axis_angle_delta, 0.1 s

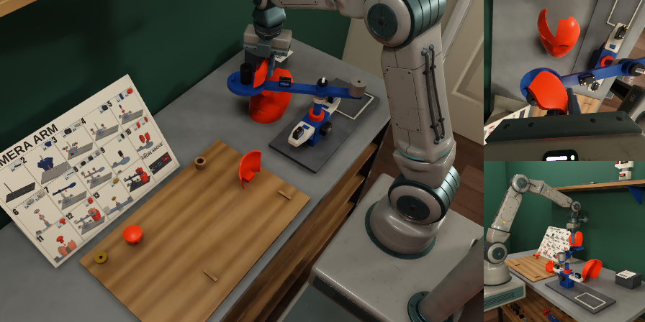R 539 -95 255, -1 -1 -100, -92 -39 1, 11. Base. Camera 50 613 946, 39 -49 -78, -78 -63 0

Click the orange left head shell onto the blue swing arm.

position: 0.0 0.0 -0.7; rotation: -0.69 -0.72 -0.01 0.3; gripper: 0.0
base: 0.0 0.0 0.0
